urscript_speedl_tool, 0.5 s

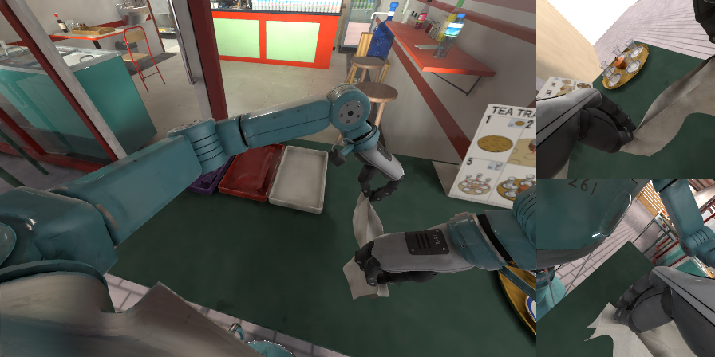R 186 358 111, 0 100 0, -97 0 26, 0, tips 16 43 123, 23 53 125, 3 53 124. L 234 357 292, 0 100 0, -97 0 26, 0, tips 12 -47 121, 22 -56 125, 4 -58 125. Base. Head 28 46. Camera 533, 0 72 69, 100 0 0

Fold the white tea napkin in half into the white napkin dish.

speedl(in_tool([-0.001, 0.000, 0.000, 0.00, 0.00, 0.00]), a=5) # right
rq_move(255) # right
set_thumb([0.000, 0.000, 0.000]) # right
set_index([0.000, 0.000, 0.000]) # right
set_middle([0.000, 0.000, 0.000]) # right
speedl(in_tool([0.000, 0.000, 0.000, 0.00, 0.00, 0.00]), a=5) # left
rq_move(255) # left
set_thumb([0.000, 0.000, 0.000]) # left
set_index([0.000, 0.000, 0.000]) # left
set_middle([0.000, 0.000, 0.000]) # left
set_base([0.000, -0.001, 0.000])
set_head([0.00, 0.00])
